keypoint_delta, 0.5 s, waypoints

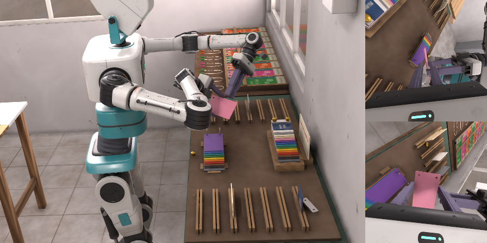R 84 858 1790, 47 72 51, 50 -70 52, 79. L 142 819 1806, -47 72 -52, -49 -70 -52, 22. Base. Camera 1039, -3 46 89, 100 7 0

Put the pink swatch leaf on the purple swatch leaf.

R507517496439513453493582410 L431506571516558572546534558 B500500500
